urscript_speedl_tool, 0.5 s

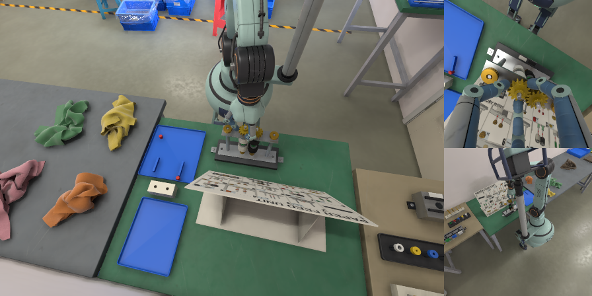R 57 546 365, 0 100 3, 98 1 -21, 34, tips 0 -24 146, 23 13 147, -22 13 146. Base. Camera 1484, -2 88 48, 100 3 0

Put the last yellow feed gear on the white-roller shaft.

speedl(in_tool([0.001, 0.000, -0.001, 0.00, 0.00, 0.00]), a=5)
rq_move(173)
set_thumb([-0.002, -0.024, 0.004])
set_index([0.026, 0.014, 0.005])
set_middle([-0.028, 0.016, 0.007])
set_base([0.000, 0.000, 0.000])
